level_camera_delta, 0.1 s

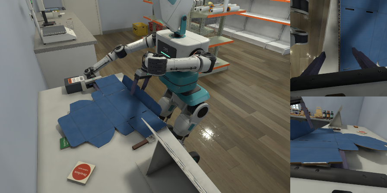R -316 695 1013, 51 19 -84, -86 3 -51, 0. L -64 675 1005, -35 93 -11, -61 -31 -73, 100. Base. Camera 1522, -1 58 81, 100 1 0

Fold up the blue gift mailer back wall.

R500500500500500500500 L501500498497510499500 B500500500
